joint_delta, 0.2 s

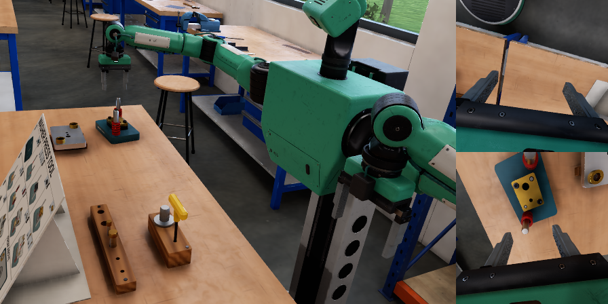R joints 82 96 -76 81 -90 97 -99, 401 -765 1054, 0 0 -100, 99 -11 0, 67. L joints 122 90 -90 132 -67 114 -133, 332 416 1173, 0 0 -100, 0 100 0, 110. Torso joints 652. Base. Camera 893 802 1592, -50 -75 -43, -85 51 11

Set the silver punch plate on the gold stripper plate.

R495449514486490507532529 B500500500
